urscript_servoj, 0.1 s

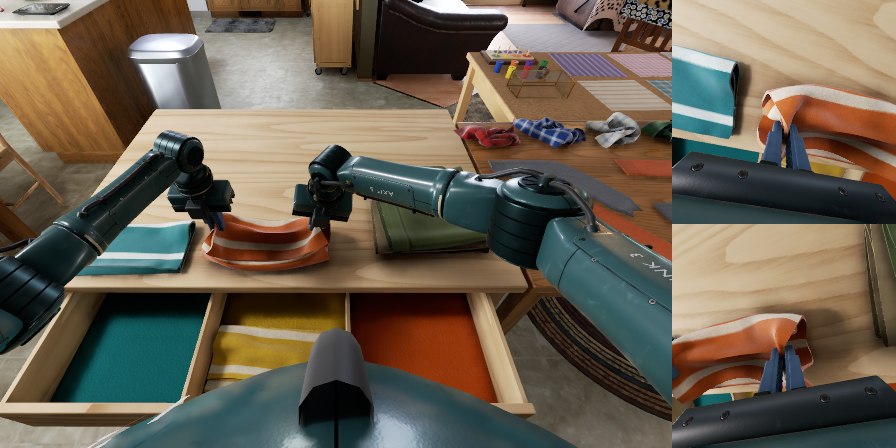R joints 70 1 -93 52 -110 59 57, 583 45 890, 25 18 -95, 0 -98 -19, 6. L joints 51 28 -48 63 49 -86 22, 583 263 892, 10 0 -99, 0 -100 0, 7. Torso joints 495. Base. Head 0 48. Camera 108 0 1421, 67 0 -74, 0 -100 0
servoj([1.2300, 0.0147, -1.6149, 0.9040, -1.9189, 1.0262, 0.9894]) # right
rq_move(241) # right
servoj([0.8911, 0.4880, -0.8293, 1.1057, 0.8488, -1.5002, 0.3798]) # left
rq_move(238) # left
set_torso([0.495])
set_base([0.000, 0.000, 0.0000])
set_head([0.0007, 0.8372])

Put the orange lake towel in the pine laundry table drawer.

servoj([1.2769, 0.0415, -1.6086, 0.9872, -1.9130, 1.0904, 1.0347]) # right
servoj([0.9079, 0.5209, -0.8252, 1.1822, 0.8735, -1.5613, 0.4114]) # left
rq_move(239) # left
set_head([0.0019, 0.8365])
